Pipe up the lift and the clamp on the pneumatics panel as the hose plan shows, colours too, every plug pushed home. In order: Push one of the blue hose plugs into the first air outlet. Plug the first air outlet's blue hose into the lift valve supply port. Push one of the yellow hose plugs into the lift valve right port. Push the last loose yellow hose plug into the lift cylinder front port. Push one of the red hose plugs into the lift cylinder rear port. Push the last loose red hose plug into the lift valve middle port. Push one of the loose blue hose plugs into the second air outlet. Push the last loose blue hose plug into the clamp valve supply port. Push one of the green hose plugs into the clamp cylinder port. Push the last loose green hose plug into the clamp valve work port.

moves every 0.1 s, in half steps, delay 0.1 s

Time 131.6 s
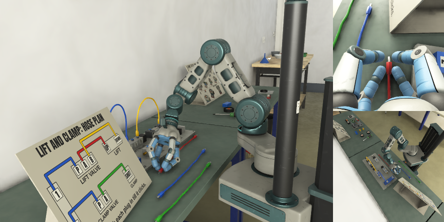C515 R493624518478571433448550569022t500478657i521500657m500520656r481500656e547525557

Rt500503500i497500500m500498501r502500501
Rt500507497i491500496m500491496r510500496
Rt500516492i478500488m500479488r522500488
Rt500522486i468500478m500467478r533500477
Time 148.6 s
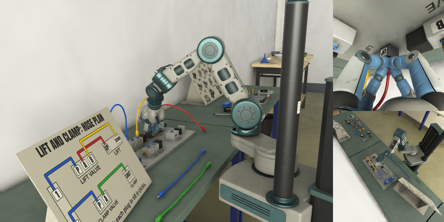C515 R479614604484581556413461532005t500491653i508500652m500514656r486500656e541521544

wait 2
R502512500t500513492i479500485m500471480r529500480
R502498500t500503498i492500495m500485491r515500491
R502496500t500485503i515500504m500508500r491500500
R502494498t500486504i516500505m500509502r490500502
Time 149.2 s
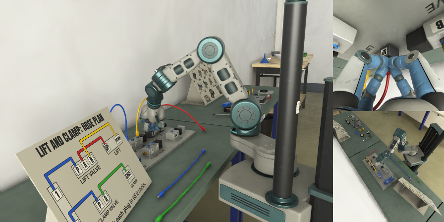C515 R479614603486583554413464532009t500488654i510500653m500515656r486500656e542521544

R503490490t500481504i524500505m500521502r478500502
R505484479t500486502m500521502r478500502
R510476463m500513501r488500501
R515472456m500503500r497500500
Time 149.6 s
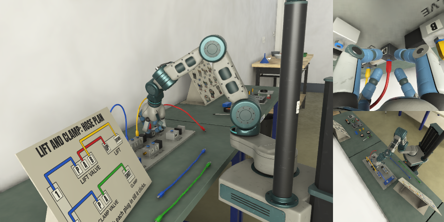C515 R481610599485583554413464533049t500468658i532500658m500536658r464500658e545519542

R519480468497496495500t500495500i506500500m500502500r498500500
R522490485495490491500
R535494493494484485500
R548488491495476481500i501500500
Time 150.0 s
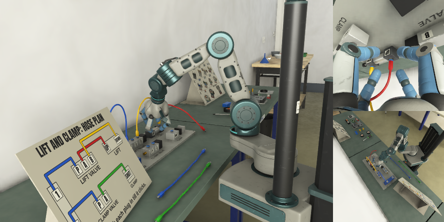C515 R486607594487585551409470527055t500463658i537500658m500537658r463500658e551516540

R564484489493468479500
R578480491491460478500
R587476497489454480500
R592472504489450482500
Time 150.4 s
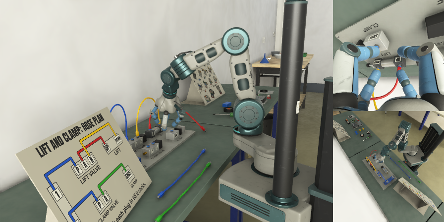C515 R500604592487589544401484505056t500463658i537500658m500538658r462500658e563514541

R591472514488448484500
R588474521486448486500
R582478533482448483500
R576484544481450481500
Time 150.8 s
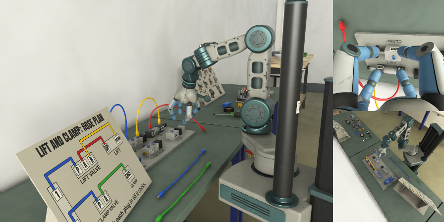C515 R519598595484594530406494468056t500463658i537500658m500538658r462500658e585513540

R570492559483450481500
R564500570482450483500
R561510578484450485500
R556518583485452490500
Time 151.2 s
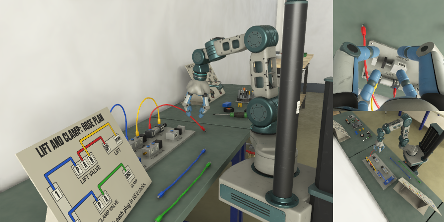C515 R535597610490599509427499432056t500463658i537500658m500538658r462500658e587514550

R547518578487458494500
R537516566490466497500
R523512550494476497500
R513508532496484497500
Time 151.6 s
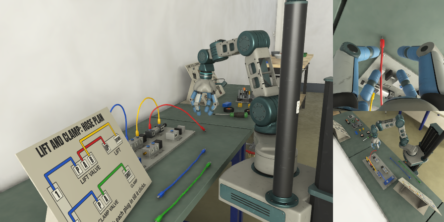C515 R543600624492600499447495415056t500463658i537500658m500538658r462500658e584519564

R506504517498492500500
hold
hold
hold
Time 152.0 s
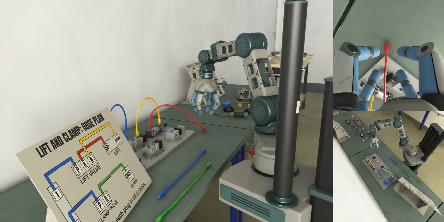C515 R544601626493600497451494413056t500463658i537500658m500538658r462500658e584520567

R498518502502502500500t500505500i494500500m500494500r506500500
R495538503502504500500
R491560505500506500500t500505500i494500500m500494500
R491574505500506500500t500501499i498500499m500498499r502500499
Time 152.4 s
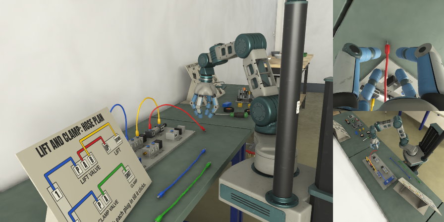C515 R543609627492600498448494415046t500467658i532500658m500533658r467500658e582521569

R492572501500504498500t500506498i491500497m500490497r509500497
R494558499t500501500i499500500m500499500r501500500
R496540497t500506498i491500497m500491497r509500497
R498524500t500510496i484500493m500484493r516500493
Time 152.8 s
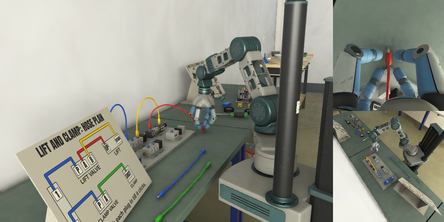C515 R542621627493600498447495415038t500471657i527500656m500528657r472500656e579524573

R500510500t500501499i497500499m500497499r502500499
Rt500503499i495500498m500494498r505500498
Rt500493504i512500505m500511505r489500505
Rt500500503i502500504m500502504r498500504
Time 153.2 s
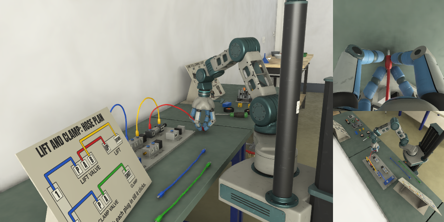C515 R542623627493600498447495415026t500475655i521500654m500520654r479500654e579524573

Rt500507503i496500504m500495504r504500504
Rt500511500i491500501m500491501r509500501
Rt500513500i488500500m500489500r512500500
Rt500506500i494500500m500494500r506500500
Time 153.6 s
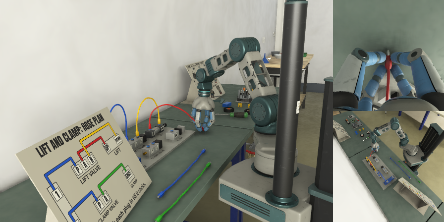C515 R542623627493600498447495415015t500482658i517500658m500516658r482500658e579524573

Rt500501499i498500499m500498499r501500499
Rt500509494i485500491m500485491r515500491
Rt500517489i474500482m500473482r527500482
Rt500522486i467500477m500468477r533500477
